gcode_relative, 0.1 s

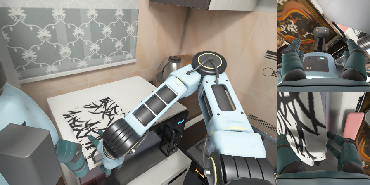R 382 -354 -28, 31 -31 -90, -64 63 -44, 89, tips 19 -92 115, 19 13 131, -19 14 131, -19 -92 115. L 344 -65 282, 0 0 -100, 0 -100 0, 112, tips 19 66 131, 19 -66 131, -19 -66 131, -19 66 131. Camera 254 -27 458, 10 -85 -53, -98 -16 7

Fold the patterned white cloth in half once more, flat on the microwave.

T1 G91 G1 X0.1 Y-0.4 Z6.7 A0.7 B1.0 C0.1 S89.4
